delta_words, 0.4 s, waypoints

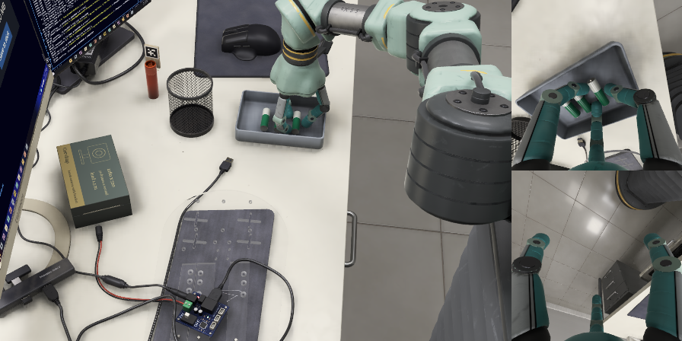R 687 670 873, 0 100 0, -99 0 12, 142, tips 0 -82 147, 71 41 147, -71 41 147. L 92 949 990, 0 100 0, 99 0 -10, 27, tips 0 21 146, 18 -11 147, -19 -11 147. Camera 1708, 2 74 67, 100 -2 0

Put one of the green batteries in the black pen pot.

R right 0 tipaway 0 L right 0 close 12t500494500i495503500m505503500
